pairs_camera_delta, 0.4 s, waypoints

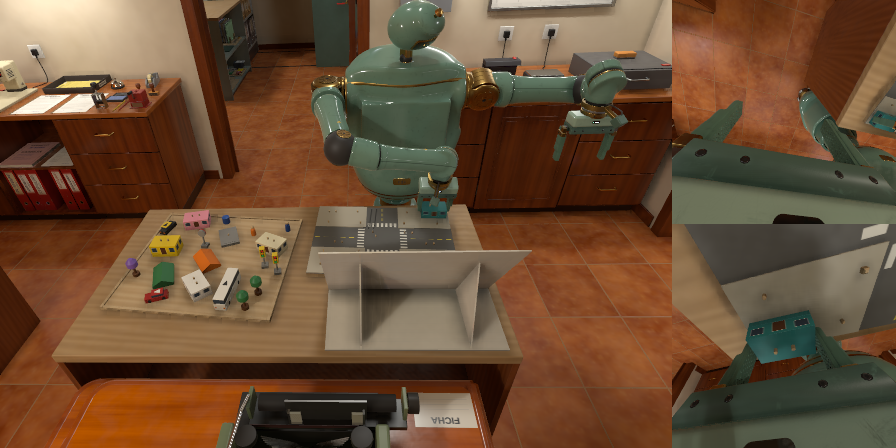R 311 -54 1314, 7 57 82, -100 -2 9, 77. L 672 -191 1141, 4 79 61, -100 2 4, 110. Base. Camera 812, -4 -79 -61

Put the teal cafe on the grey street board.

R: position x=+0 y=+0 z=+0 rotation rx=-0.1 ry=+0.0 rz=+0.1 grip=+14 | L: position x=+0 y=+0 z=+0 | base forward=+0 left=+0 turn_left=+0.0
